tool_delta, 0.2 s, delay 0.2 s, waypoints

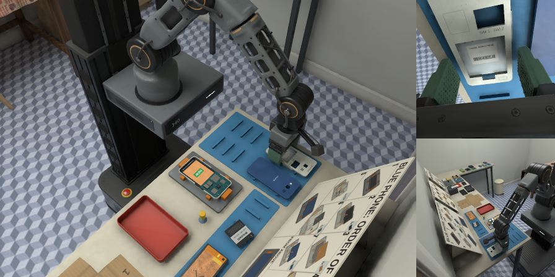R 207 823 627, 0 100 0, -66 0 -75, 75. Camera 851, -1 78 63, 100 1 0

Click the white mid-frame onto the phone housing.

R500500505
